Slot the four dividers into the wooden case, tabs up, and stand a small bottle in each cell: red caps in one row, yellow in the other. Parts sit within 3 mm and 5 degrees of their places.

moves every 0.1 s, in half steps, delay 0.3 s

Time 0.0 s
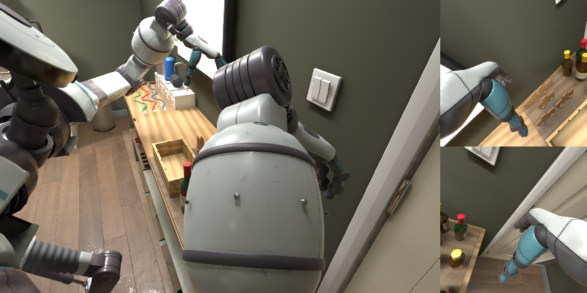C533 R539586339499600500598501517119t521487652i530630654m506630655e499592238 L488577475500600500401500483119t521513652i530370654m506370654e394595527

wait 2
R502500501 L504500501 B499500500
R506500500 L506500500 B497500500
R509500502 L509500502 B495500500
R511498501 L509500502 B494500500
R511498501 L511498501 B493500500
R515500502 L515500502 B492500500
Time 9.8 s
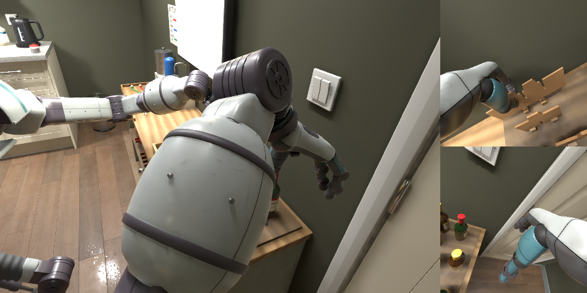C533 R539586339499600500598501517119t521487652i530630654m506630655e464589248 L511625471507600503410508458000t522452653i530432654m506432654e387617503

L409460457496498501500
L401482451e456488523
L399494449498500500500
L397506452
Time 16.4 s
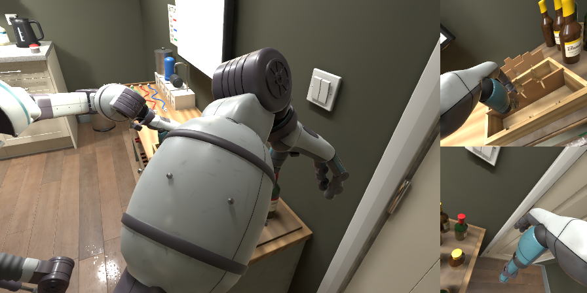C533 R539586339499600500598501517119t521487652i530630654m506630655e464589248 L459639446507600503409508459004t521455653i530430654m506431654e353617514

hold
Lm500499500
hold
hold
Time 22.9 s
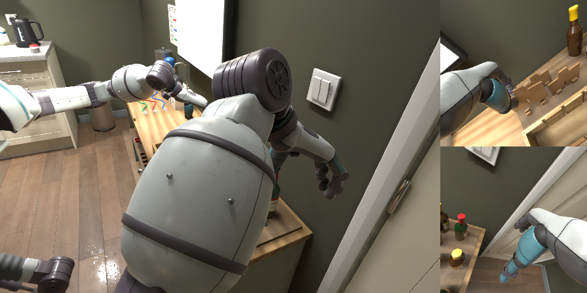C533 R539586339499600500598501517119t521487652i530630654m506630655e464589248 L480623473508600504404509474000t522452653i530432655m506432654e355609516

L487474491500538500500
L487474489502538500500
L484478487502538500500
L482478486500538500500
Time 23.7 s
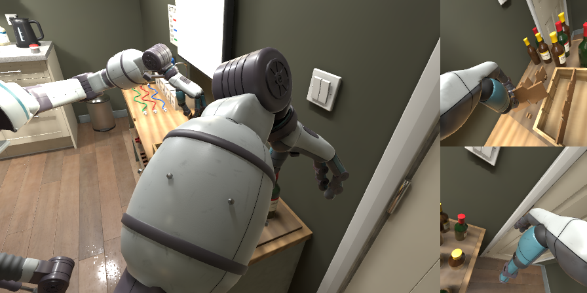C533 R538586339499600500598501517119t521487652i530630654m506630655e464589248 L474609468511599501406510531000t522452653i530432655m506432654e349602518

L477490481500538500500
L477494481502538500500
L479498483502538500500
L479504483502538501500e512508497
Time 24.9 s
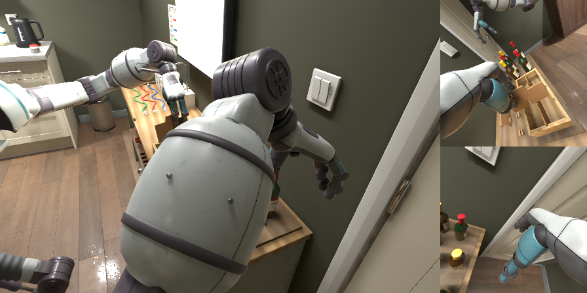C533 R539586339499600500598501517119t521487652i530630654m506630655e464589248 L461610457512599496455509589000t522452653i530432655m506432654e352607517

L500518500500500502500
L500508500
hold
hold
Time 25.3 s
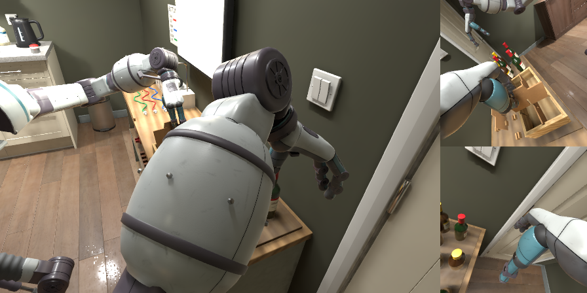C533 R538586339499600500598501517119t521487652i530630654m506630655e464589248 L461616456511599495459509591000t522452653i530432655m506432654e351608516

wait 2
L500502500
L502502500498500500500
L504504499499500502500
L504504499499498502500
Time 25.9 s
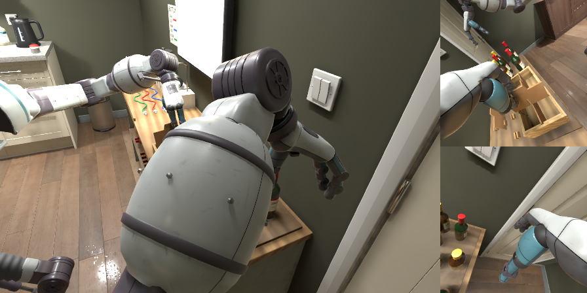C533 R538586339499600500598501517119t521487652i530630654m506630655e464589248 L461617456511599495458509590000t522452653i530432655m506432654e351608516

L504506499499498502500
L502504500497498503500
L502506500t501492498i499506497
L500508500
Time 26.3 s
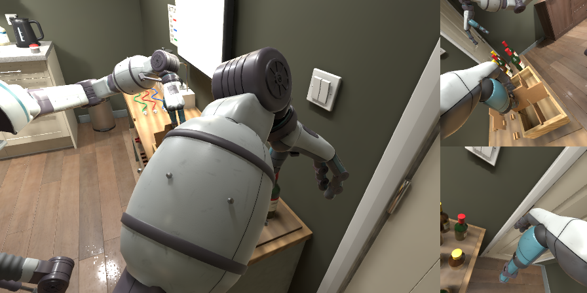C533 R539586339499600500598501517119t521487652i530630654m506630655e464589248 L461618456510599494457509590000t522452653i530432655m506432654e352609516

L500510500
L498510500
L498508499
L498508499
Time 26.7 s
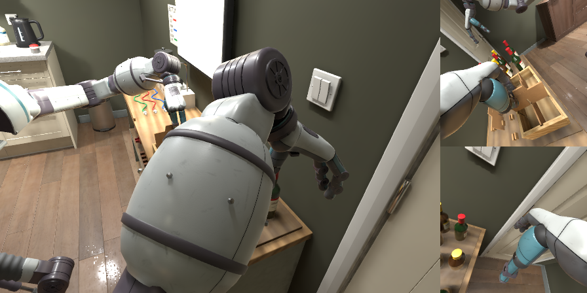C533 R539586339499600500598501517119t521487652i530630654m506630655e464589248 L462619455508599493457510590000t522452653i530432654m506432654e351610516

L498510499
L500510500500500502500
L502512500499500504500
L500500498500500500500
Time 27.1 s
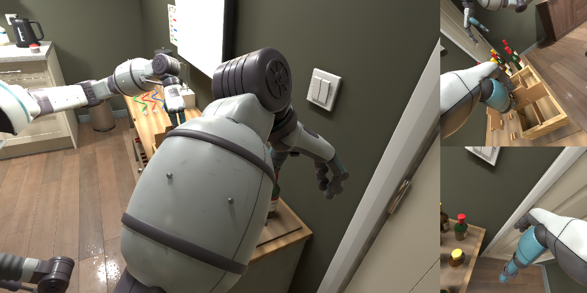C533 R539586339499600500598501517119t521487652i530630654m506630655e464589248 L461621455508599493457510590000t521452653i529433654m505431654e350610516

L498500499
hold
hold
hold
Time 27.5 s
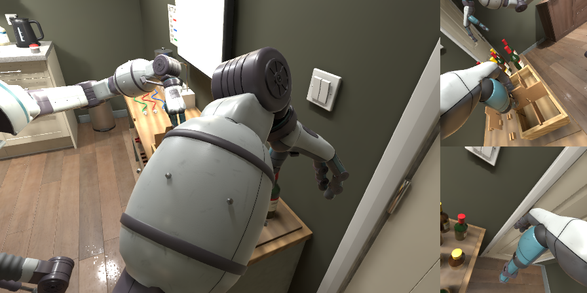C533 R538586339499600500598501517119t521487652i530630654m506630655e464589248 L461621455508599493457510590000t521452653i529433654m506432654e351610516

hold
L498496499
L498490499
L498488500
L500490500
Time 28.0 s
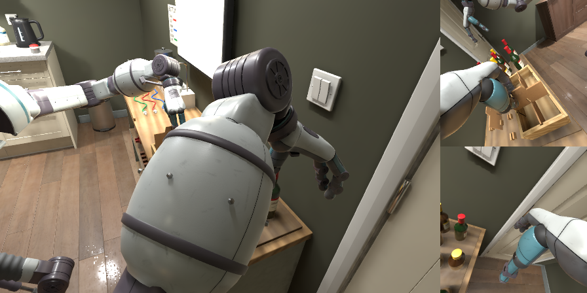C533 R539586339499600500598501517119t521487652i530630654m506630655e464589248 L461621455508599493457510590000t521452653i529433654m506432654e350610516

L500494500499502502500
hold
L500500500500500500500
hold
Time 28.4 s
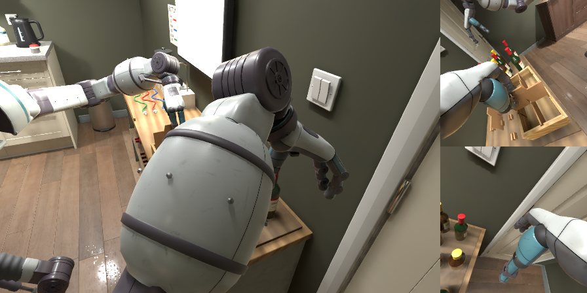C533 R538586339499600500598501517119t521487652i530630654m506630655e464589248 L461619455508599493457510590000t521452653i529433654m506432654e351610516

hold
hold
hold
hold
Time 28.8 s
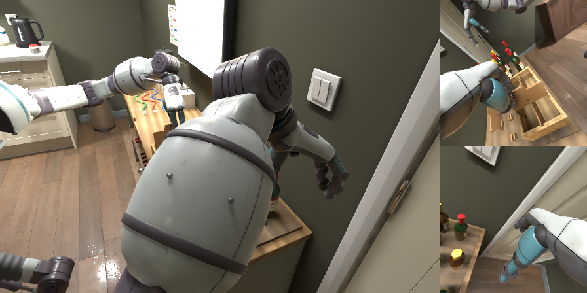C533 R538586339499600500598501517119t521487652i530630654m506630655e464589248 L461619455508599493457510590000t521452653i529433654m506432654e351610516

L500500500502498500500
L500500500504498499500
L500498500504498499500
L500498500504498499500
hold
L500500498504498499500
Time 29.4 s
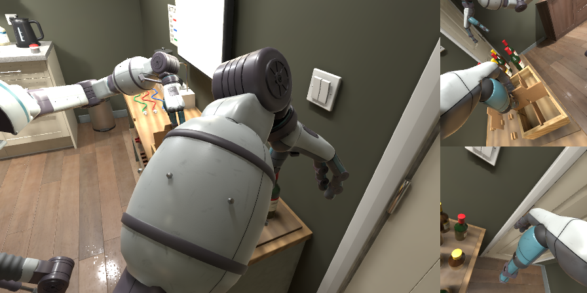C533 R538586339499600500598501517119t521487652i530630654m506630655e464589248 L461619455508600495456508589000t521452653i529433654m506432654e351609516

L498500499504498499500
L498498499504498499500
L500498500504498499500
hold
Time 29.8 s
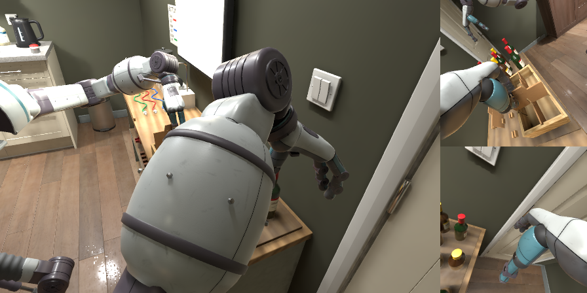C533 R539586339499600500598501517119t521487652i530630654m506630655e464589248 L461619455509600497455506589000t521452653i529433654m506432654e351609516

L500500500502498500500
L500502500
L500506500502500500500
L498510500
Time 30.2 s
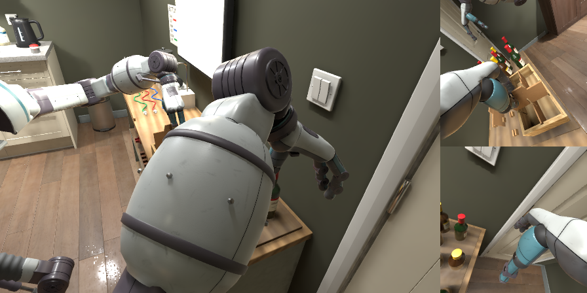C533 R539586339499600500598501517119t521487652i530630654m506630655e464589248 L461618455509600500454504588000t521452653i529433654m506432654e351608516

L498512499
L498510499
L498506499
L500506500t501491497i500505499
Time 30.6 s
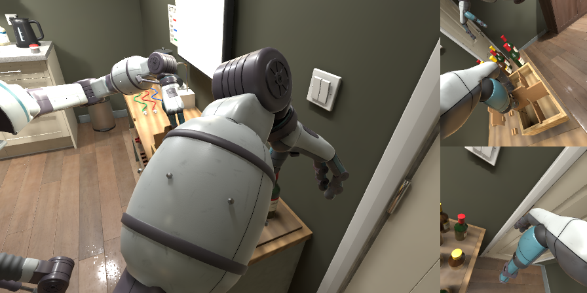C533 R539586339499600500598501517119t521487652i530630654m506630655e464589248 L460620455509600501454504589000t521452653i529433654m506432654e350608516

L500508500
L502512501499500502500
L505510503497500505500
L507510502497500505500
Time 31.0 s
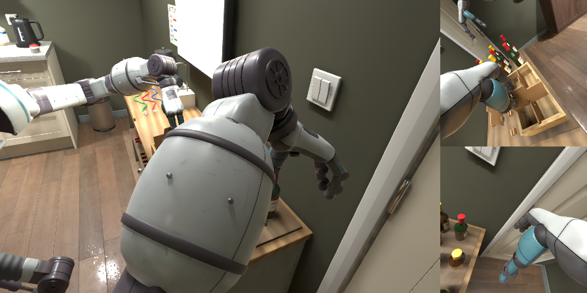C533 R538586339499600500598501517119t521487652i530630654m506630655e464589248 L460621455510600501454504589000t521452653i530432654m506432654e349608517

hold
L500500500501500498500
hold
L498498500
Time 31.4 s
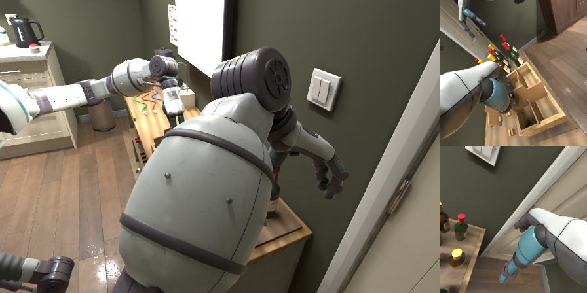C533 R538586339499600500598501517119t521487652i530630654m506630655e464589248 L461623455507600499454504589000t522452653i530432654m506432654e350609516

hold
hold
hold
L500490498
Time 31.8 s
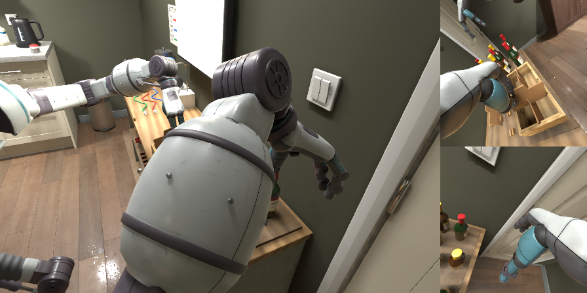C533 R538586339499600500598501517119t521487652i530630654m506630655e464589248 L460622455509600500454504589000t522452653i530432655m505432654e350609516

L500482498
L500474500
L500472500
L500476500
L500484500
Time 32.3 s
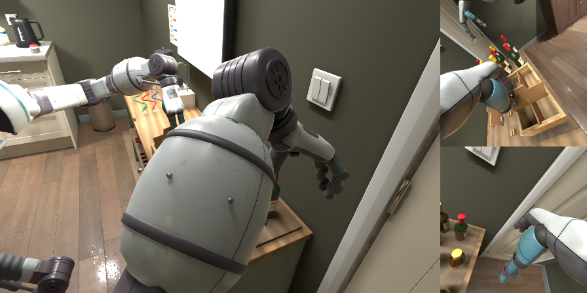C533 R538586339499600500598501517119t521487652i530630654m506630655e464589248 L460619455509600500454504589000t522452653i530432655m505432654e351608516

hold
hold
hold
hold
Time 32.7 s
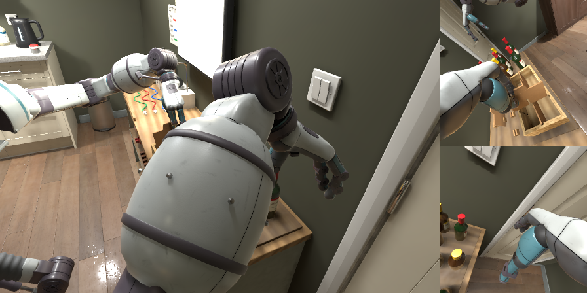C533 R539586339499600500598501517119t521487652i530630654m506630655e464589248 L460615455509600500454504589000t522452653i530432655m505432654e353608516

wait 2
L500502500
L500504502499500502500
L500504502497502503500
L502504501
L502506501499500502500
L500506502497500503500
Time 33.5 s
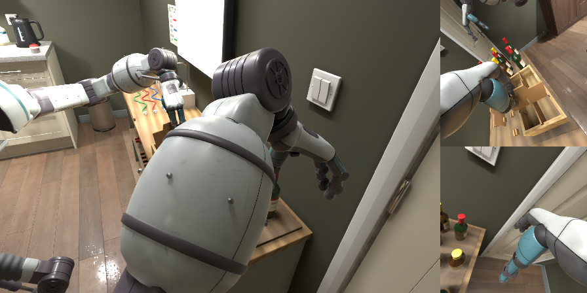C533 R538586339499600500598501517119t521487652i530630654m506630655e464589248 L460616455508600500454504589000t522452653i530432655m505432654e353608516

L500504502497502503500
L502504501499502502500
L502504501499502502500t499492498i500507497
L502504501497502503500
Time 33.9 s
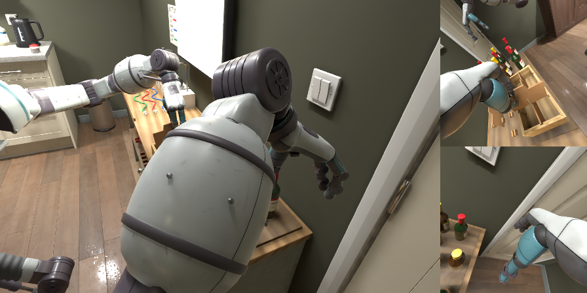C533 R539586339499600500598501517119t521487652i530630654m506630655e464589248 L461617455506600497454505589000t522452653i530432655m505432654e353609516

L502504500497500503500
L502506500497500503500
L500506502499502502500
L500506502499502502500
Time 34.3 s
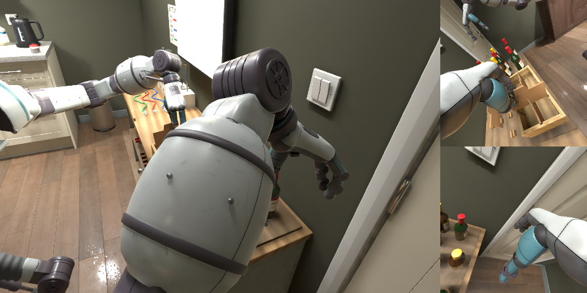C533 R539586339499600500598501517119t521487652i530630654m506630655e464589248 L461618456504600495456506589000t521452653i530433654m505431654e354610515

L500508500
L500510500
L500510500
L498508500
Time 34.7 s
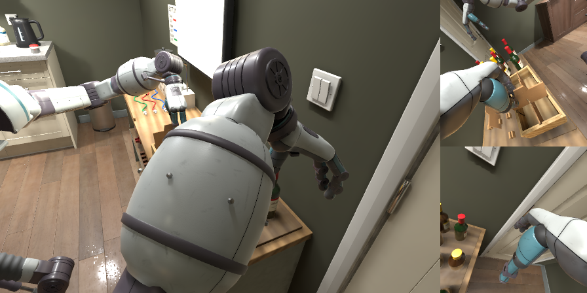C533 R539586339499600500598501517119t521487652i530630654m506630655e464589248 L461619456502600494456507590000t521452653i530433654m505431654e355611515

L498508499
L498508499
L500510500
L502510501499500502500
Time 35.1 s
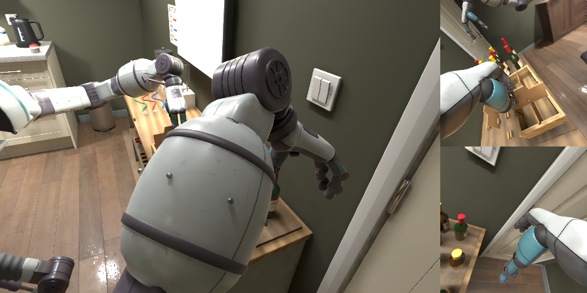C533 R539586339499600500598501517119t521487652i530630654m506630655e464589248 L461621456502600493456507590000t521452653i530433654m505431654e354611515

L507512502497500505500
L507512502497500505500
L500500500502500500500
Lt501491497i500505498
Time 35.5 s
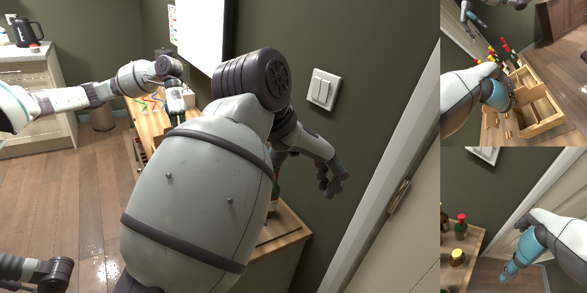C533 R538586339499600500598501517119t521487652i530630654m506630655e464589248 L461622456502600493456507590000t521452653i530433654m506432654e354612515

L498496499501500498500
hold
hold
hold
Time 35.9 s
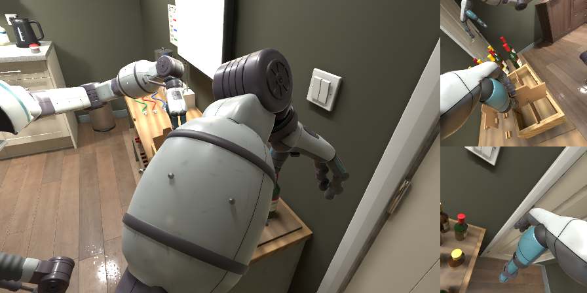C533 R539586339499600500598501517119t521487652i530630654m506630655e464589248 L461623456501600493456506590000t521452653i530433654m506432654e354612515

L500490500
L498482500
L498474500
L500474500
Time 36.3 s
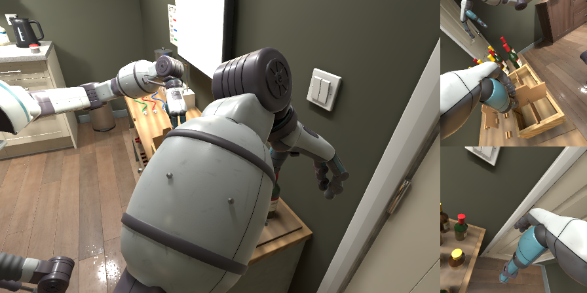C533 R539586339499600500598501517119t521487652i530630654m506630655e464589248 L461623456501600493456507590000t521452653i531433654m506432654e354612515

L500478500
L500486500
L500494500
hold
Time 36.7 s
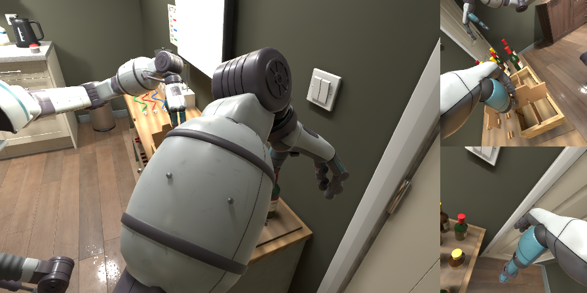C533 R538586339499600500598501517119t521487652i530630654m506630655e464589248 L461617456501600493456507590000t521452653i531433654m506432654e356611515

hold
hold
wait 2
L502502500500498502500
L502504500
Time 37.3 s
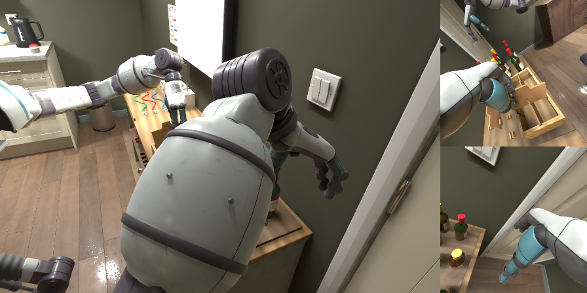C533 R539586339499600500598501517119t521487652i530630654m506630655e464589248 L461616456501600493456507590000t521452653i531433654m506432654e356611515

L502506501499498504500
L502506501
L504506501499500504500
L504506499501500504500
L504506499501498504500
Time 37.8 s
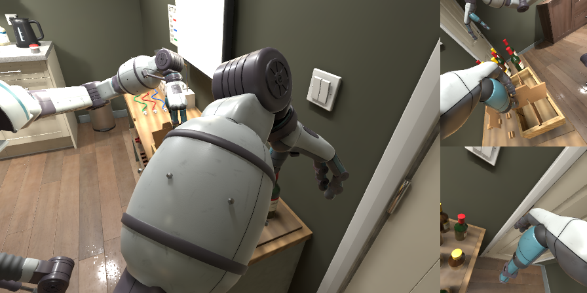C533 R538586339499600500598501517119t521487652i530630654m506630655e464589248 L461617456499600493455506589000t521452653i531433654m506432654e357611515

L502504501
L502504501499498504500
L502506501
L504506501499498504500t502491497
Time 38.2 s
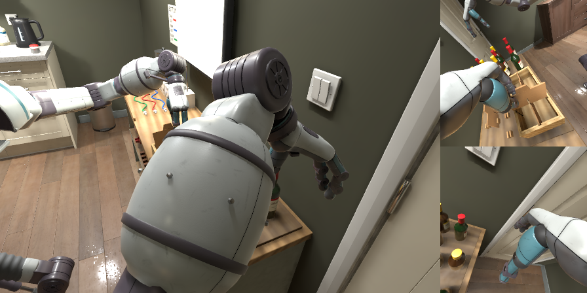C533 R539586339499600500598501517119t521487652i530630654m506630655e464589248 L462618456497600493454505589000t521452653i531433654m506432654e359612514

L502508500
L500508500
L500510500
L498510500
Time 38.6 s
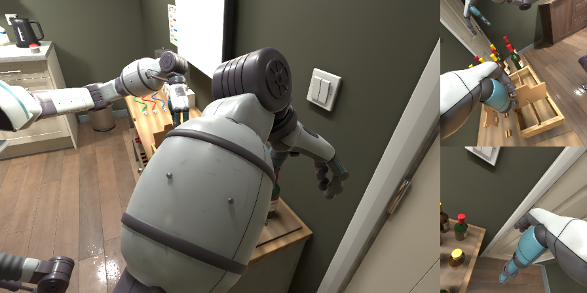C533 R539586339499600500598501517119t521487652i530630654m506630655e464589248 L462620456494599492453504588000t521452653i531433654m506432654e360613514

L498510499
L498506499
L500506500
L500508500
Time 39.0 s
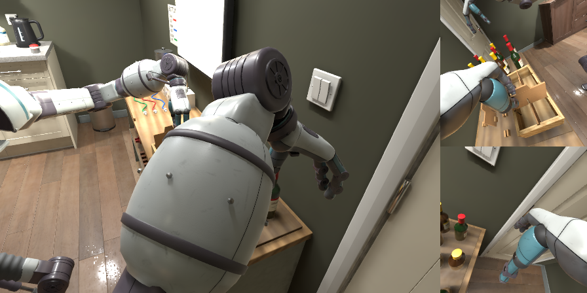C533 R538586339499600500598501517119t521487652i530630654m506630655e464589248 L462622456494600492453504588000t521452653i531433654m506432654e359613514

L502512501499500502500
L505512503497500505500
L505508503497500505500
hold
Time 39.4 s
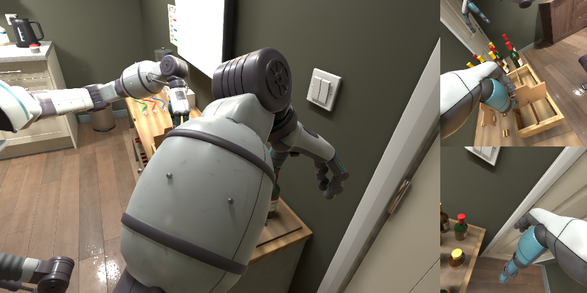C533 R538586339499600500598501517119t521487652i530630654m506630655e464589248 L462623456494599492453504588000t521452653i531433654m506432654e358614514

L500500500
hold
hold
L502512501499500504500
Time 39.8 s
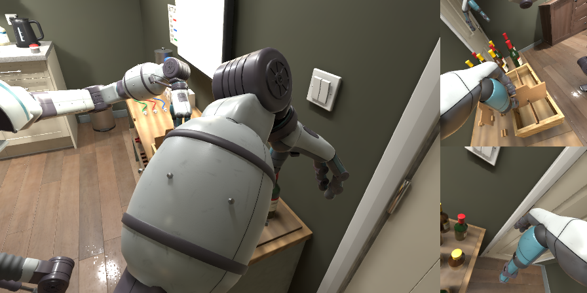C533 R539586339499600500598501517119t521487652i530630654m506630655e464589248 L463625456491599491453504588000t521452653i531433654m506432654e359614513

L505526503498500507500
L504542501498500507500
L502552501
L500552502
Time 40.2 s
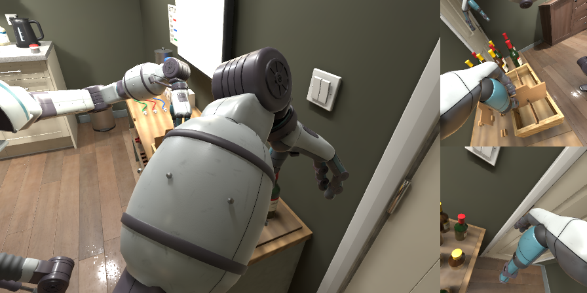C533 R538586339499600500598501517119t521487652i530630654m506630655e464589248 L463626456489599490452503588000t521452653i531433654m506432654e360616513

L500546500
L500532500
L500522500t502493498i499503499
L500518502t501497499i500501500m500501500
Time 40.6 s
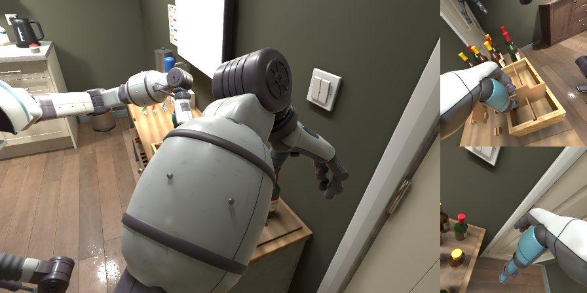C533 R539586339499600500598501517119t521487652i530630654m506630655e464589248 L463637457487599490452503588000t521452653i531433654m506432654e358619512

L502514501500500502500t501500500i500499500m500499500e499496502
Lt501501500
Li500499500m499498500
Lt500501500i500499500m499498500
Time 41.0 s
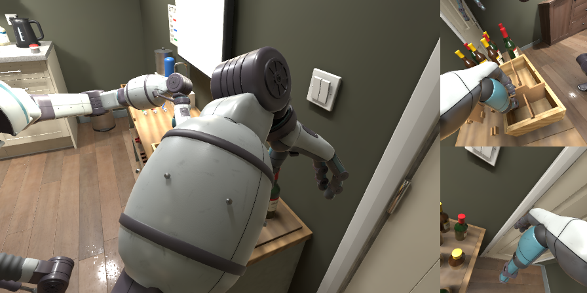C533 R538586338499600500598501517119t521487652i530630654m506630655e464589248 L463640456488599489453504588000t521453653i530432654m506432654e357619512

Lt500503500i500497500m499496501
Lt500506500i500494500m500493501
Lt500505500m500492501
Lm500493500
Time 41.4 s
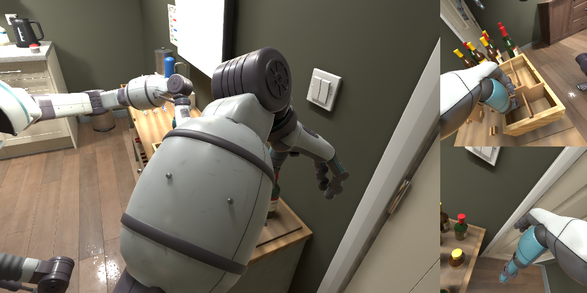C533 R538586339499600500598501517119t521487652i530630654m506630655e464589248 L463641456487599490453503588004t521455653i530431654m505430654e357619512

Lm500495500
hold
Lm500499501
hold
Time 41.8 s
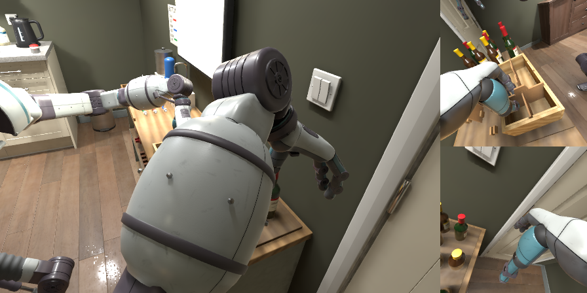C533 R538586339499600500598501517119t521487652i530630654m506630655e464589248 L463641457487599490453503588015t521460653i530425654m506423654e357619512

Lm500501501
Lm500502500
hold
Lm500502499
L500488500
L500474500m500502500
L500458500
L500452500
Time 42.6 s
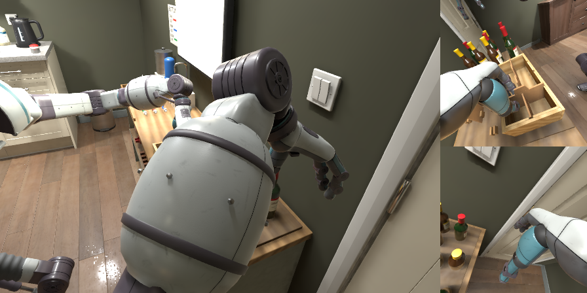C533 R538586339499600500598501517119t521487652i530630654m506630655e464589248 L463641456487599490453503588016t521460653i530425654m506423655e357619512

L500460500500498500500
L500474500500492500500
L502478501502484500500
L507474502501476498500
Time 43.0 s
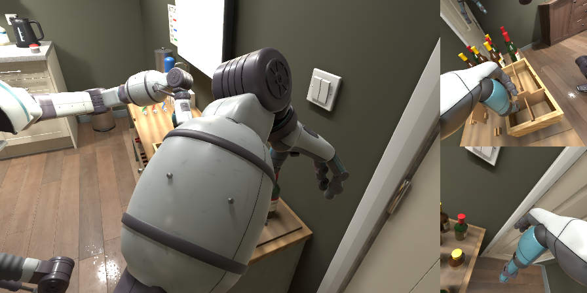C533 R538586339499600500598501517119t521487652i530630654m506630655e464589248 L463633456487599490453503588015t521460653i530425654m506424655e359617513

L513472503503468497500
L520472505503462497500
L526474506503460497500
L531480507503460497500
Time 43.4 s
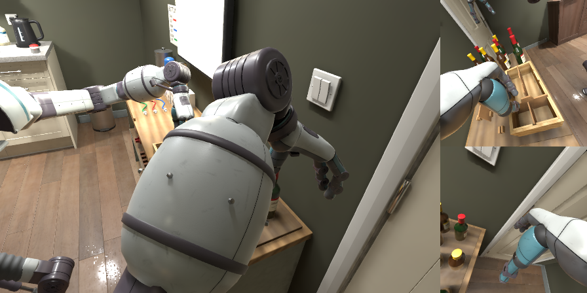C533 R539586339499600500598501517119t521487652i530630654m506630655e464589248 L464627457489599489443503582015t521460653i530425654m506424655e358614514

L533486508505460497500
L535488510505460495500
L537492509505462495500
L537496507503462497500
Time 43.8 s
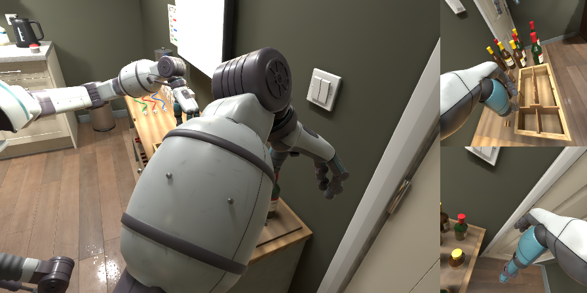C533 R538586339499600500598501517119t521487652i530630654m506630655e464589248 L469622458493599489422501563015t521460653i530425654m506424655e356611515

L539500507505460497500
L539502509505460495500
L539506507505460495500
L539508509505460497500
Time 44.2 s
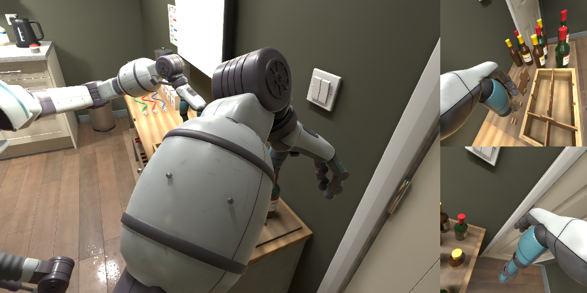C533 R538586339499600500598501517119t521487652i530630654m506630655e464589248 L477620460497600491408501539015t521460653i530425654m506424655e359610515

L539510507505460497500
L539512507505462497500e534510487
L539510507505462497500e536510487
L537512507505460497500
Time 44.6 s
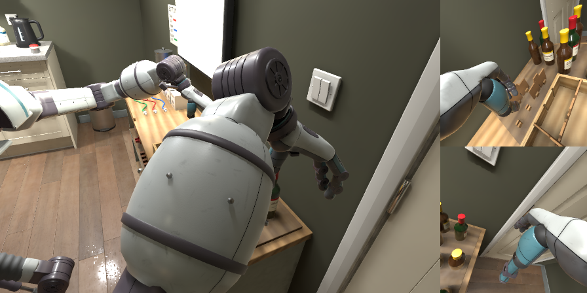C533 R538586339499600500598501517119t521487652i530630654m506630655e464589248 L486621462502600494401503510015t521460653i530425654m506424655e364612513

L535514508507462496500
L533512506507466496500
L528512505506472499500
L522510505504476499500
